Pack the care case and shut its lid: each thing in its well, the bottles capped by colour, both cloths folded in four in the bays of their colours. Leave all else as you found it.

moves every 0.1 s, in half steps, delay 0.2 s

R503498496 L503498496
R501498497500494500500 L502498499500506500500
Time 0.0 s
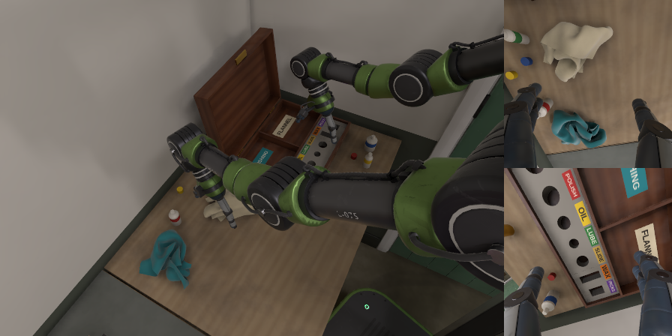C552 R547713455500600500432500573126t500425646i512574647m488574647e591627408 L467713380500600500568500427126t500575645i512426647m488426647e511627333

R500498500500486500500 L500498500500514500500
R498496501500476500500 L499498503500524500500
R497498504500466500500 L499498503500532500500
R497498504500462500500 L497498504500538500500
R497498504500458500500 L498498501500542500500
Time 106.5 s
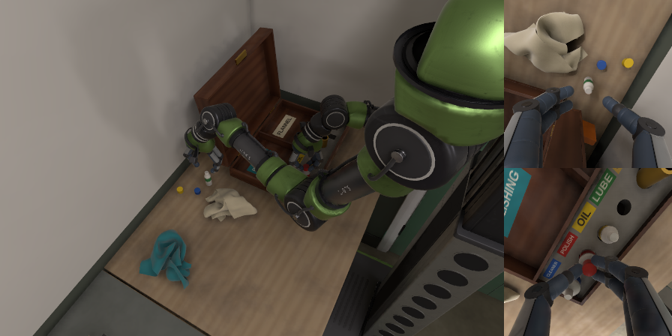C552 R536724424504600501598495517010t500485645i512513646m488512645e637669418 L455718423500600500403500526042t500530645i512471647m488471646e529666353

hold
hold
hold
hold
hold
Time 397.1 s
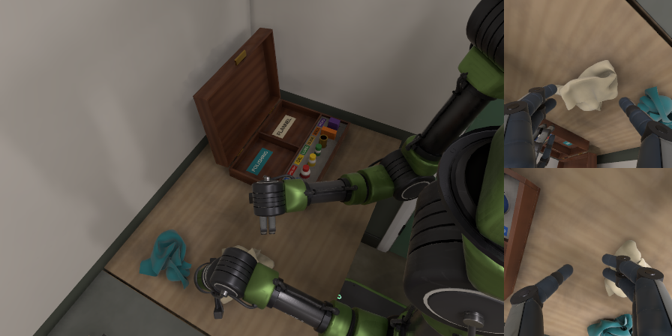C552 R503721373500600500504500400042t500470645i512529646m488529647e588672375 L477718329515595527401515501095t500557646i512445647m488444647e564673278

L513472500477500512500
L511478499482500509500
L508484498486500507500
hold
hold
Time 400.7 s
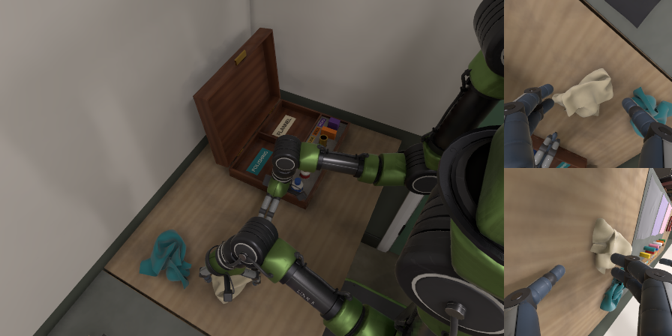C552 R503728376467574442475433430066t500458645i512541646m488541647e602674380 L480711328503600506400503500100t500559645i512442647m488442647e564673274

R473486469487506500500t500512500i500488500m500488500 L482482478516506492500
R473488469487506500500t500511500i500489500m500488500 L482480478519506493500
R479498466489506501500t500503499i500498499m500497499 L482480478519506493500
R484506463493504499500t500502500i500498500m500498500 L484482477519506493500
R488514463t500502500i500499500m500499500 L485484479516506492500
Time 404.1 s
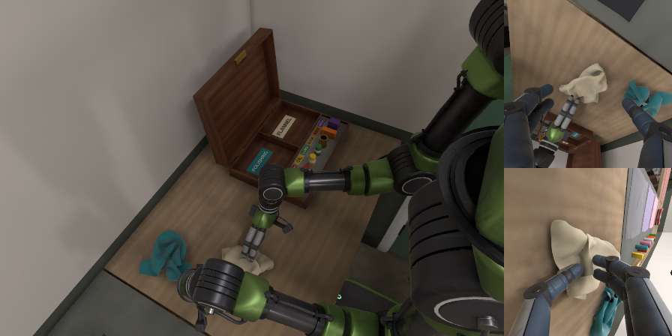C552 R491733353463567435471426440012t500485645i512514646m488513647e593673379 L472703319516594529401514510100t500559645i512442647m488442647e561674281

Rt500504500i500496500m500495500
Rt500504500i500495500m500495500
Rt500505500i500494500m500494500
Rt500505500i500495500m500494500
Rt500505500i500494500
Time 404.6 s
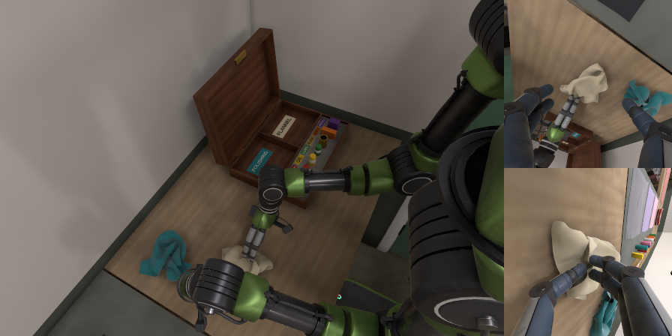C552 R491733353463567435471426440000t500490645i512509647m488506647e593673379 L472703319516594529401514510100t500559645i512442647m488442647e561674281

Rt500506500i500494500
Rt500503499i500498499m500495498
Rt500508497i500496498m500491497
Rt500511495i500493497m500489495
Ri500493497m500489495
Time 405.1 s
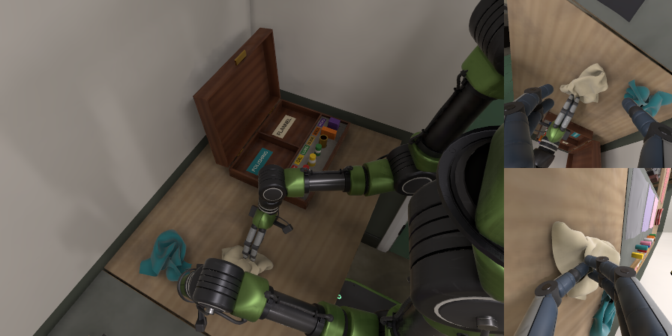C552 R491733353463567435471426440000t500493647i512503647m488506649e593673379 L472703319516594529401514510100t500559645i512442647m488442647e561674281

Rt500511495
Rm500489495
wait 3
R503492501503498501500
R503482501505498502500
R503474501509496500500
R503468501512496501500
R501464502513494500500
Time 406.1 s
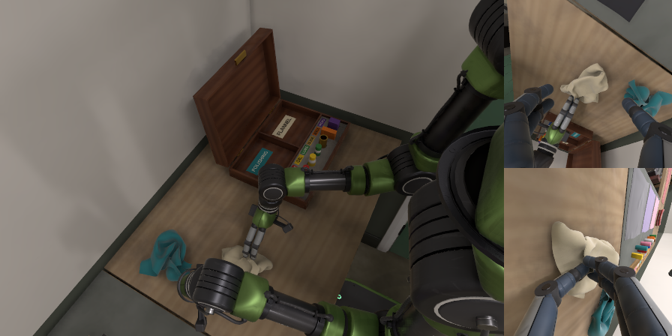C552 R491732353463568436472426438000t500493647i512501646m488505649e593673379 L472703319516594529401514510100t500559645i512442647m488442647e561674281

R501464502513492500500
R502464499516490501500
R501464497516488501500
R501466497518488500500
R501466497518488500500
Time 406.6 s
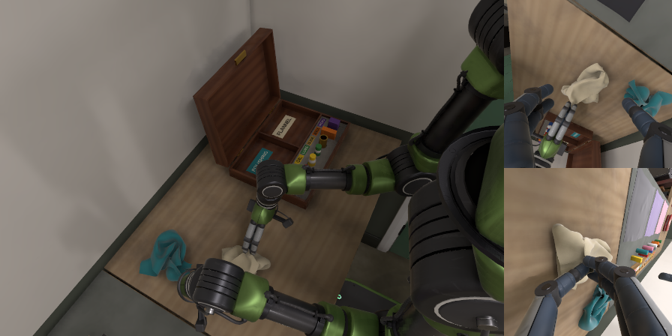C552 R491725353466574442476434429000t500493647i512501646m488505649e592673378 L472703319516594529401514510100t500559645i512442647m488442647e561674281

R501466497518488500500
R501466497516488501500
R501468497516490501500
R501472497513492500500
R501478497512492501500
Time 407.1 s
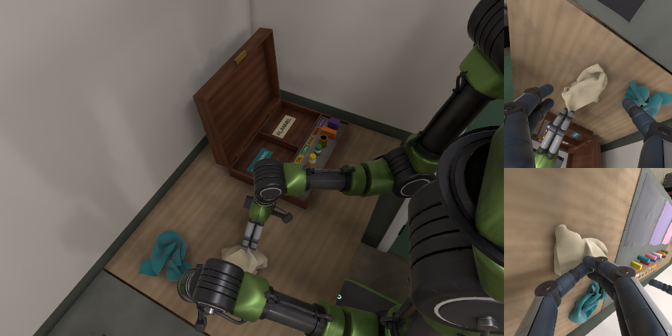C552 R491717353471581449483444419000t500493647i512501646m488505649e590672377 L472703319516594529401514510100t500559645i512442647m488442647e561674281

R502484499507494501500
R502490499504496500500
hold
hold
hold
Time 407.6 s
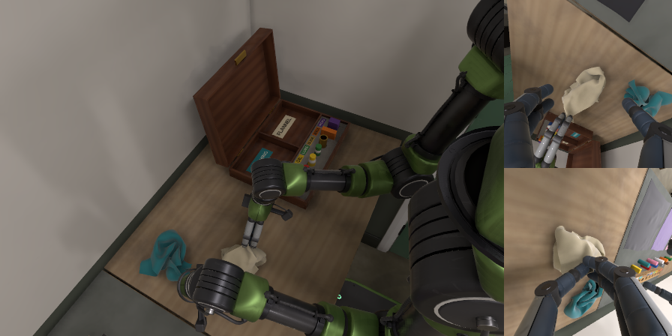C552 R491714353473585454487449415000t500493647i512501646m488505649e588672376 L472703319516594529401514510100t500559645i512442647m488442647e561674281

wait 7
R503496501 Lt500499500i500501500m500501500
R504488507504496503500 L504498503503500501500t500490500i500510500m500509500
R504478512508492503500 L505498506505500502500t500487500i500512500m500512500
R503464519513486504500 L507498510507500501500t500488500i500512500m500512500
R502454521516484505500 L508500512510500502500t500497500i500503500m500503500
R503450523517482507500 L507500514510500502500t500493500i500506500m500505500
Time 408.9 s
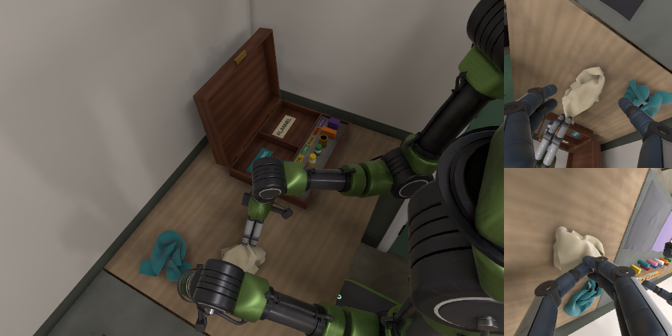C552 R491712354474585455489451414000t500493647i512501646m488505649e588672376 L472703320516594530401514510084t500551645i512450647m488450647e561674281

R503448523519480506500 L507500514510500502500t500498500i500501500m500501500
R504448525519480506500 L507498514510500502500t500495500i500504500m500504500
R502448526519480506500 L508498516510500502500t500501500i500501500m500501500
R502450526519482506500 L507498514511500504500t500501500
R502448526519480506500 L507500514511500504500
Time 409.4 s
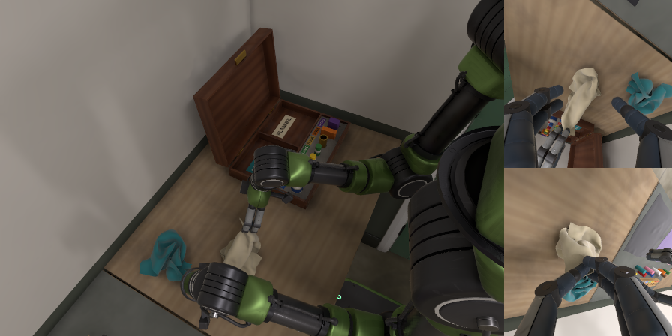C552 R491702359476590463503462407000t500493647i512501646m488505649e587672376 L474703323515592537401512511070t500543645i512457647m488456647e563673281

R504448525519480506500 L507500514511500504500
R504448525519480506500 L508500516510500502500
R502450526518480504500 L508500516512500501500
R500452527515478504500 L508498516512500501500
R499452530514478502500 L507498514510500502500
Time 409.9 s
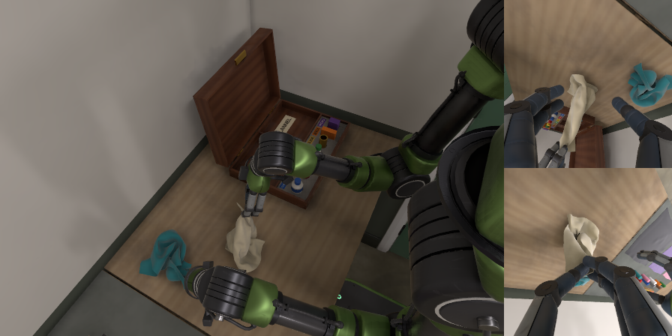C552 R492691365476593472518476405000t500493647i512501646m488505649e585671376 L475703326513589544401509512070t500544645i512458647m488457647e566673280

R499452530514476502500 L505498515511500504500
R499454530516476501500 L506500517511500504500
R499454530516476501500 L508500516511500504500
R501454529516476501500 L508500516510500502500
R501452529513476500500 L507498514510500502500
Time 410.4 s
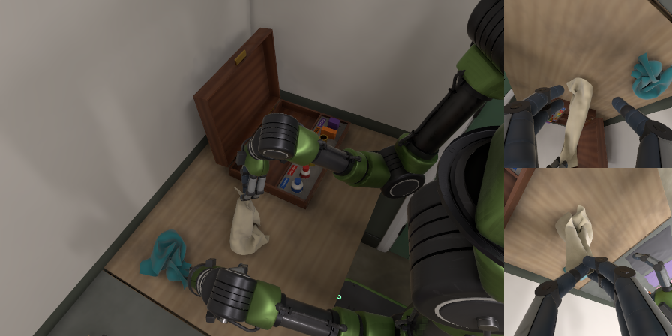C552 R491681371479595479535487407000t500493647i512501646m488505649e582671376 L475703330512585551401507513070t500544645i512458647m488457647e568672279

R501454529513478500500 L507500514510500502500
R499454530513478500500 L507500514513498503500
R499454530516476501500 L508500516513498503500
R502456530516476501500 L508500516510500502500
R502454530516476501500 L508500516510500502500
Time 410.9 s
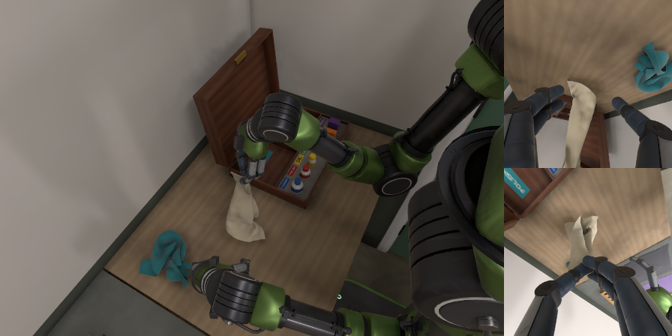C552 R491672377482597485549496413000t500493647i512501646m488505649e577669376 L476703333511582556401504513070t500544645i512458647m488457647e571672279

R500454531513478500500 L505500515510500502500
R499454530513476500500 L507500514511500504500
R499454530513476500500 L507498514511500504500
R500458527513478500500 L507498514510500502500
R503462523513482500500 L506498513510500502500
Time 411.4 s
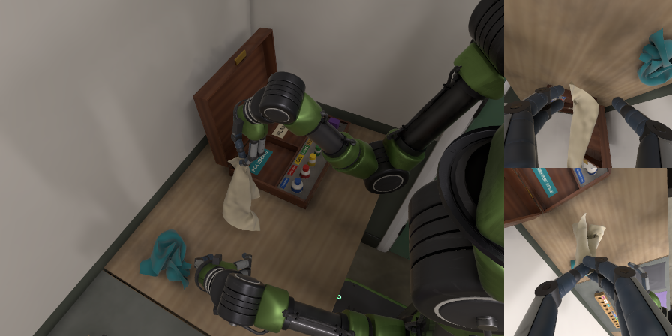C552 R490661384484599494565506425000t500493647i512501646m488505648e573668377 L478704337510577563401502513070t500544645i512458647m488457647e573671278

R503470519510486502500 L504500509
R503478514507488501500 L505500506505500502500
R502488508
R502494504
hold
